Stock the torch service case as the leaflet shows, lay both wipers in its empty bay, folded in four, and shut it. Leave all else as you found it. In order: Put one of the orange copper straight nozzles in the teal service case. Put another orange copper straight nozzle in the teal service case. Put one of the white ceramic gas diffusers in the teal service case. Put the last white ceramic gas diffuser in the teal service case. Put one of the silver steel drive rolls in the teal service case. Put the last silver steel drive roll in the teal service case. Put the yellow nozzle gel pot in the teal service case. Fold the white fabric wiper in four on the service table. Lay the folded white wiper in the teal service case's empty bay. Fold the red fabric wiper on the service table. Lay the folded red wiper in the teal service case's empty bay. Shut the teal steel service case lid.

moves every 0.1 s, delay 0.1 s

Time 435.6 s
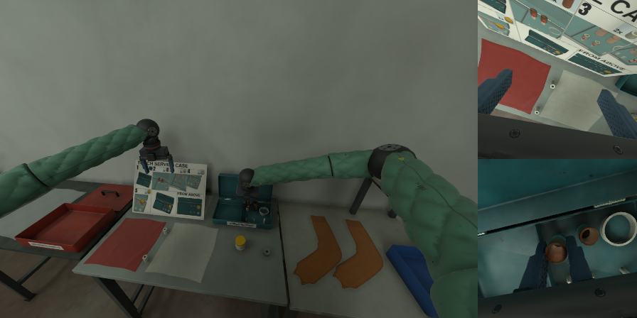C530 R513662413508596525599495486024e619562351 L405613410501600506600499509110e333574306

R501504500
R501503500
R501503499
R501503499
R501503498
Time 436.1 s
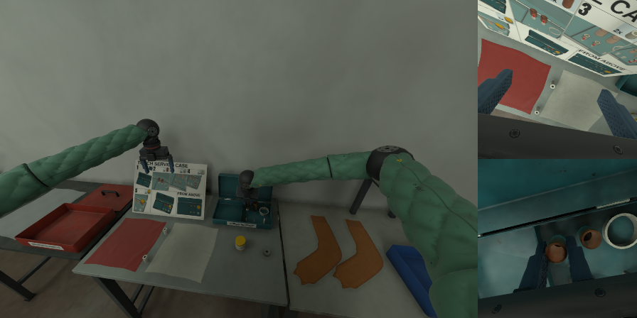C530 R513665413508596525599495486024e619563351 L405613410501600506600499509110e333574306

R501502498
R501503499
R501504499
R502504498
R501503498
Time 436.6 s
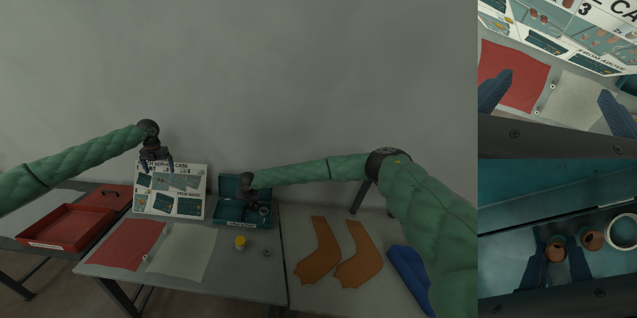C530 R513667413508596525599495486024e618565351 L405613410501600506600499509110e333574306

R501503498
R501502499
R501503499
R500503498
R501498499
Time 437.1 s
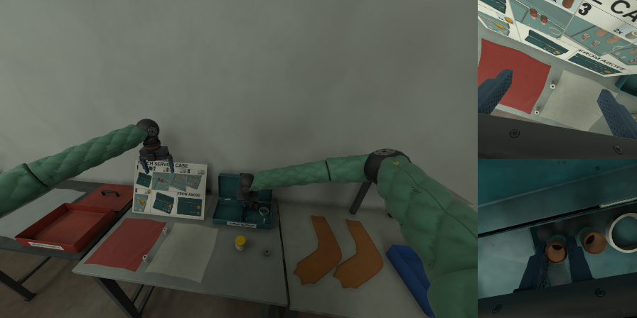C530 R513669413508596525599495486024e618566351 L405613410501600506600499509110e333574306

hold
hold
hold
hold
hold
R501499499500500500515
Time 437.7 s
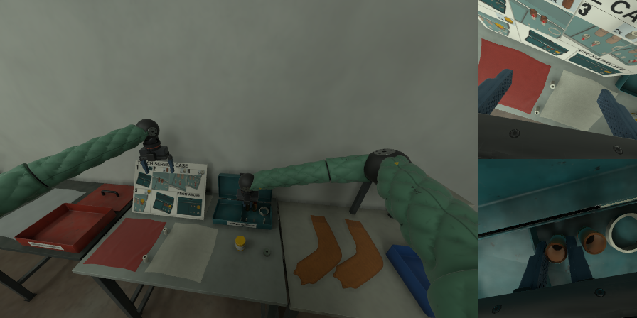C530 R513669413508596525599495486024e618566351 L405613410501600506600499509110e333574306

R500499499500500500504
hold
hold
hold
hold
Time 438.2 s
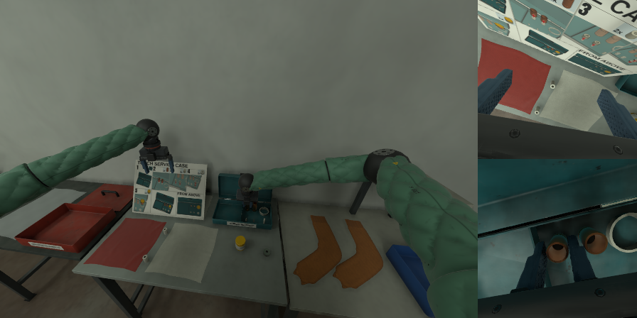C530 R513669413508596525599495486028e618566351 L405613410501600506600499509110e333574306

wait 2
R501496498 L502500497
R501492498 L502503495500501500494
R500486498 L502507491501501500500
R500481497 L503510488501501500487
R500475495 L503514484501502500500
